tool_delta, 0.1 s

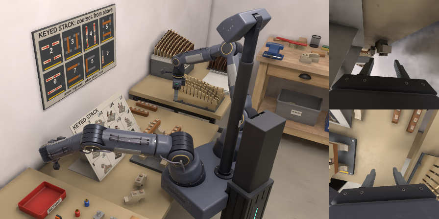R 122 906 1662, 0 100 0, 9 0 100, 50. L -424 1026 1333, 13 41 90, -99 0 14, 58. Base. Camera 1105, 3 52 86, 100 -6 0

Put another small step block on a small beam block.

R500500500 L501500501 B500500500
